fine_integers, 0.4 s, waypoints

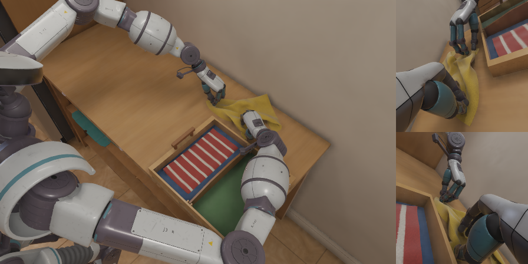R 809 -258 31, 24 34 -91, 52 75 42, 29, tips 21 34 153, 29 83 154, 6 84 155. L 832 -46 21, 1 -3 -100, -37 93 -3, 0, tips 21 -55 153, 30 -66 155, 6 -60 154. Base. Camera 104 -692 1114, 41 42 -81, 71 -71 -1
80934,-25828,3087,8771,28136,6148,2908,2109,3361,15314,2948,8267,15449,585,8351,15462,83164,-4619,2064,-5945,30770,-518,0,2070,-5530,15318,3044,-6587,15533,558,-6022,15428,0,0,0

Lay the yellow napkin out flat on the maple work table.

81024,-25866,2787,8792,28152,6156,3393,2202,2921,15404,2946,8271,15446,588,8355,15458,83209,-3856,1612,-5967,30776,-452,0,2397,-7929,14292,2892,-4805,14754,652,-5276,15018,-93,-32,-5
